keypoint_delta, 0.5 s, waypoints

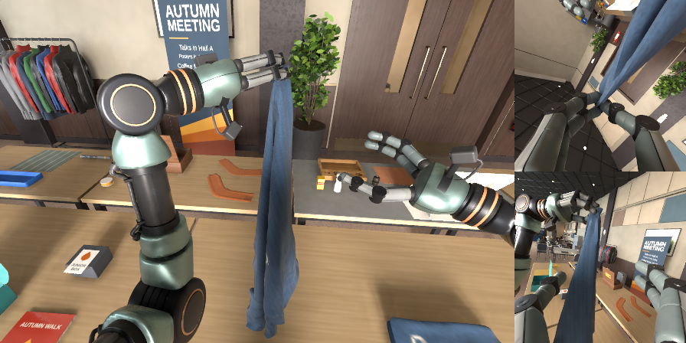R 183 202 369, -79 -13 61, 62 -24 75, 99, tips 0 -58 146, 12 58 147, -12 58 147. L 33 70 433, 82 -7 57, -48 46 75, 0, tips 0 8 144, 12 -7 145, -12 -5 145. Base. Head 6 32. Camera 1700, 0 53 85, 100 0 0

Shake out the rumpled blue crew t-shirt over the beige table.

R479466504503474492487515493t500504500i500495500m500495500 L505501506508505489509518485t500479487i500516491m500515492 B500500500
